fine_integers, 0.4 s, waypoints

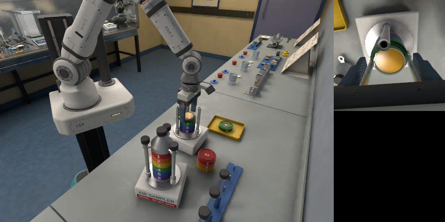R 370 366 151, 0 0 -100, 42 -91 0, 83. Base. Camera 896 -47 613, -72 42 -56, 51 86 0
37007,36596,15064,30677,6714,-29,8289,0,0,0

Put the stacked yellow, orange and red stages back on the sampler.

37968,36447,26480,30677,6712,-42,8289,19,2,0
